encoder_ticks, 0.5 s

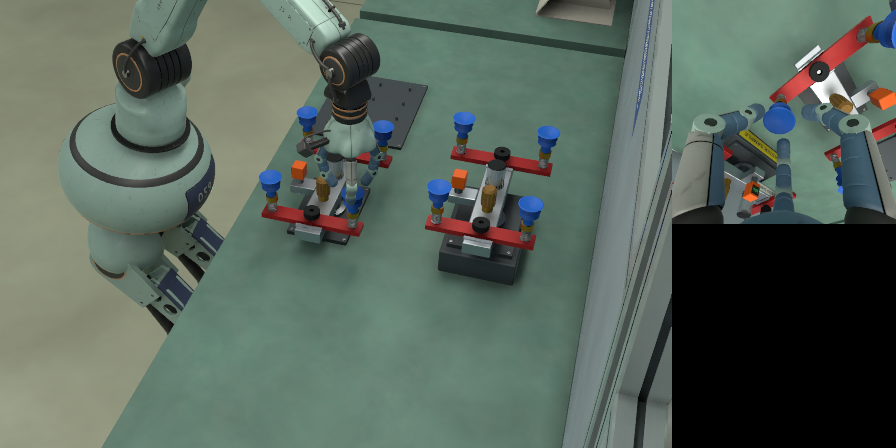R joints 25 15 92 4 64 -137, 439 -206 169, 0 0 -100, -34 94 0, 49, tips 0 -33 147, 27 16 147, -29 16 147. Torso joints 230. Base. Camera 808 -1449 1230, -23 71 -66, 96 30 -1
2337,2223,3094,2098,2774,487,49,0,-33,147,27,16,147,-29,16,147,230,0,0,2048

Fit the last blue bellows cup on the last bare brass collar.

2358,2078,3192,2102,2822,384,66,0,-41,147,36,20,147,-36,21,147,230,0,0,2048
